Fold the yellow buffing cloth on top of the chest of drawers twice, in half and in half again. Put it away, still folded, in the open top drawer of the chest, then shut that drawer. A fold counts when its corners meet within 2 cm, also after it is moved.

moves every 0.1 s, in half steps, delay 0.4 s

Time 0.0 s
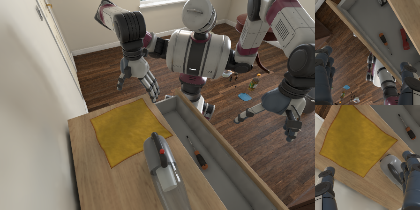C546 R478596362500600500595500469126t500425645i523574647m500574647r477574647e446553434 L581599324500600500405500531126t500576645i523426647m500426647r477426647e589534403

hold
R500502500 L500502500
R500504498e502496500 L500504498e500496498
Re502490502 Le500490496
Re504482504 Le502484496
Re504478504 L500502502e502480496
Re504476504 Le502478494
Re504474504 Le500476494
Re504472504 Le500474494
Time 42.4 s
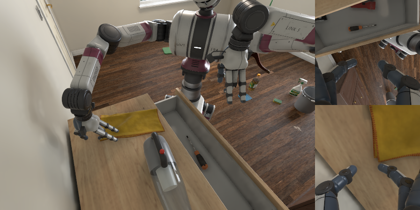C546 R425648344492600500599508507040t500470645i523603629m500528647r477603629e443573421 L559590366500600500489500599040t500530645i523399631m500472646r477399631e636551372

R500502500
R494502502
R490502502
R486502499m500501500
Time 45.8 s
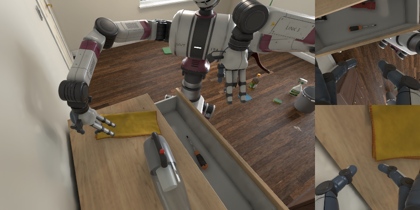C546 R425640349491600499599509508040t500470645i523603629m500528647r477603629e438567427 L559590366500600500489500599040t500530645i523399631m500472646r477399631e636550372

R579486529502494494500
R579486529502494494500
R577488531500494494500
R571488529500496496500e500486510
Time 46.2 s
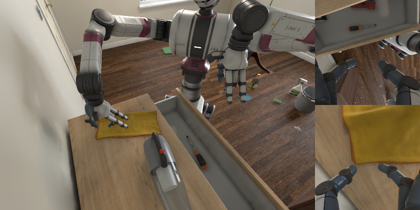C546 R441637355495600499599505511040t500470645i523603629m500528647r477603629e436560432 L559590366500600500489500599040t500530645i523399631m500472646r477399631e636550372

R557490522502496496500
R541492516502496496500
R524496509
hold
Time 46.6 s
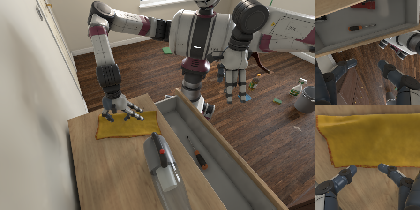C546 R456635361497600499599503515040t500470645i523603629m500528647r477603629e436556435 L559590366500600500489500599040t500530645i523399631m500472646r477399631e636550372

R500500500
hold
hold
hold
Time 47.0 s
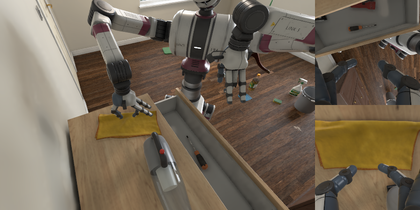C546 R464633364499600500599501517040t500470645i523603629m500528647r477603629e437554436 L559590366500600500489500599040t500530645i523399631m500472646r477399631e636551372

R480508503500502498500
R458518506
R435528511500504498500
R423532513500504496500
R415536514500504496500
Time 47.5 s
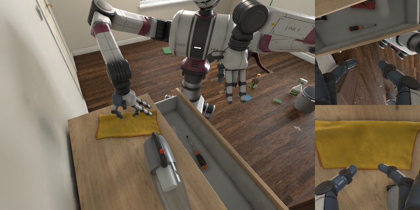C546 R464633364499600500599501517040t500470645i523603629m500528647r477603629e437554435 L559590366500600500489500599040t500530645i523399631m500472646r477399631e636551372

R415536514500504498500e469536525
R429534513500504498500
R448534510500504498500
R470534507
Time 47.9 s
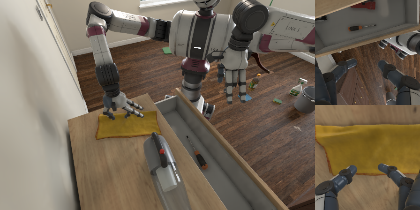C546 R451638366502600500599498515040t500470645i523603629m500528647r477603629e432558440 L559590366500600500489500599040t500530645i523399631m500472646r477399631e636551372

R488532503
R498526504
R500516506
R500506508
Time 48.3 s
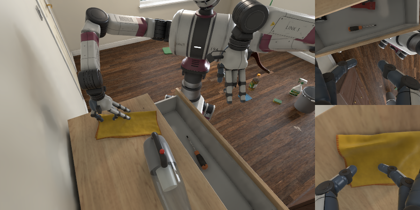C546 R436646369504600500599496512040t500470645i523603629m500528647r477603629e427564444 L559590366500600500489500599040t500530645i523399631m500472646r477399631e636550372

R500502510
R498502512
R497502514
R497502514
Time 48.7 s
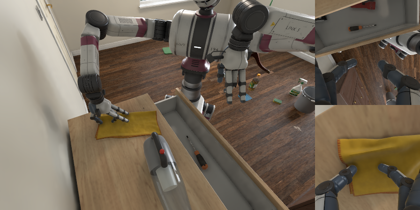C546 R435651369504600500599496512040t500470645i523603629m500528647r477603629e426567444 L559590366500600500489500599040t500530645i523399631m500472646r477399631e636550372

R499502514
R499502514
R497502514
R498502510
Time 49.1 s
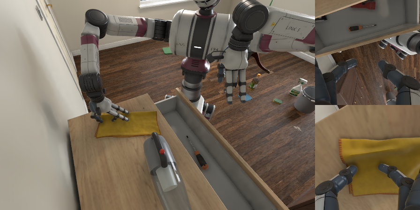C546 R434651372503600500599497512040t500470645i523603629m500528647r477603629e425566446 L559591366500600500489500599040t500530645i523399631m500472646r477399631e636550372

hold
hold
hold
R500484500500512502500t500505500m500495500
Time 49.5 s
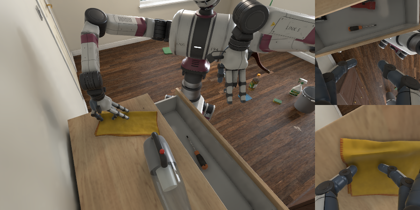C546 R434651375503600500599497512040t500470645i523603629m500528647r477603629e424566449 L559590366500600500489500599040t500530645i523399631m500472646r477399631e636550372

R500466498500526504500
R500462502500548504500t500505500m500495500e504478506
R498470508502570504500t500504499m500495499e502482510
R493484514502584502500t500509497i500497503m500486495r500497503
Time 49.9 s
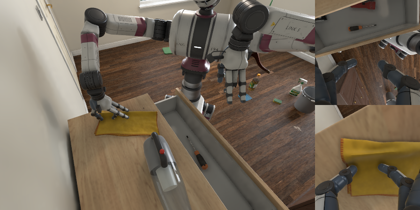C546 R434651375503600500599497511040t500470645i523603629m500528647r477603629e424566449 L559591366500600500489500599040t500530645i523399631m500472646r477399631e636550372

R491494518502590500500t500503499i500499500m500495499r500499500
R491496520500592500500t500499501i500500499m500503502r500500499
R491496520500592500500i500502498m500507503r500502498e497488518
R493498520502586500500e497492514
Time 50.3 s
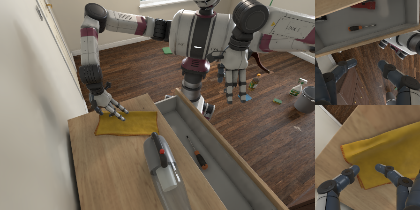C546 R433644376500600500595500470027t500476644i523603629m500521646r477603629e424561451 L559590366500600500489500599040t500530645i523399631m500472646r477399631e636550372

R493502516502580500500e500492510
R496510512500578500500e502490506
R498514508500572500500e502496500
R498510504500544500500
